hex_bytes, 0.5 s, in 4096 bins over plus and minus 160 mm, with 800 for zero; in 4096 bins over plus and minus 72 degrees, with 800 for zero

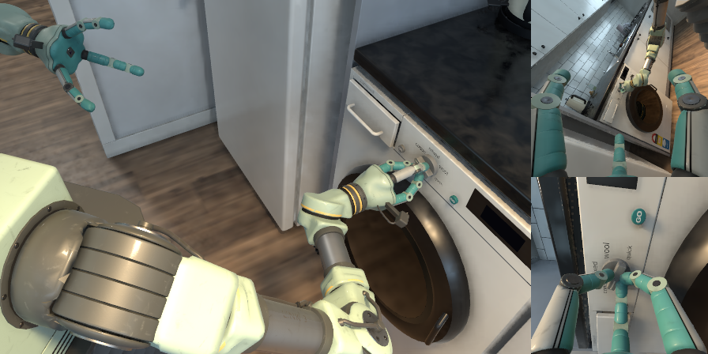R 310 713 653, 89 1 46, -20 91 37, 7, tips 0 -17 145, 7 6 144, -5 7 144. L -277 495 705, 91 7 -42, -41 37 -83, 142, tips 0 82 147, 71 -41 147, -71 -41 147. Camera 1505, 0 75 67, 100 1 0

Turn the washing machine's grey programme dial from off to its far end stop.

7CC7E67FB7FB7FCE1BFFF8008008008007F28027E67E18018018027FC800800800000800800800800800800800800800
